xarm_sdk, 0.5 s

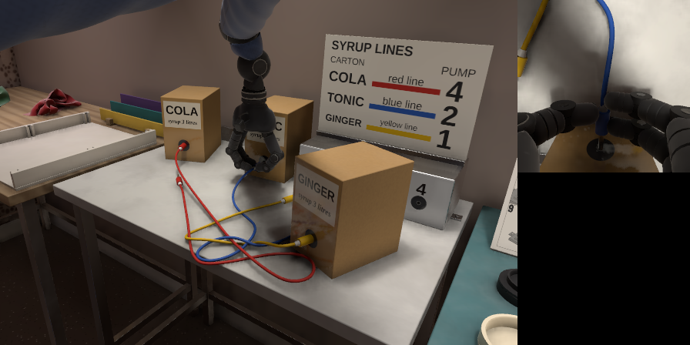R 823 147 896, 3 1 -100, -46 89 0, 6, tips 0 -17 158, 15 10 161, -15 14 160. Base. Camera 312 -643 1295, 51 76 -40, 84 -55 2
arm.set_servo_cartesian([823.4, 146.6, 896.2, -179.9, 2.0, -152.6])
arm.set_gripper_position(34)
arm.move_thumb(0.0, -16.6, 158.5)
arm.move_index(15.2, 9.6, 160.7)
arm.move_middle(-15.2, 14.5, 160.1)
base.move(0.0, 0.0, 0.0)

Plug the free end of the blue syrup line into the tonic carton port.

arm.set_servo_cartesian([832.3, 150.8, 896.0, -180.1, 3.0, -152.5])
arm.set_gripper_position(0)
arm.move_thumb(0.0, -7.4, 153.3)
arm.move_index(15.2, 0.7, 155.7)
arm.move_middle(-15.2, 6.4, 156.0)
